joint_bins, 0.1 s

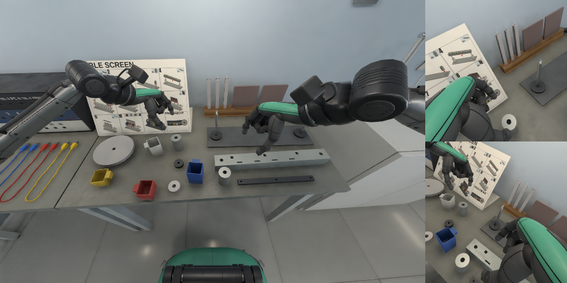R joints 63 69 -43 139 74 -67 52, 414 -104 204, -12 32 -94, 94 34 0, 39, tips 15 10 125, 15 84 125, 6 43 74, -10 40 66, -21 39 60. L joints 58 56 -40 115 65 -69 43, 540 152 167, -6 -33 -94, -98 18 0, 39, tips 15 -9 124, 15 -84 125, 6 -44 75, -10 -40 66, -21 -39 60. Torso joints 182. Base. Head 0 38. Camera 173 0 481, 65 0 -76, 0 -100 0

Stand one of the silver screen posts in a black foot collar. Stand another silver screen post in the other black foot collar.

126 119 121 130 114 125 136 103 128 128 128 128 128 128 128 128 128 128 128 128 128 128 128 126 127 127 128 125 130 128 105 128 128 128 128 128 128 128 128 128 128 128 128 128 128 128 128 128 128 128 128 128
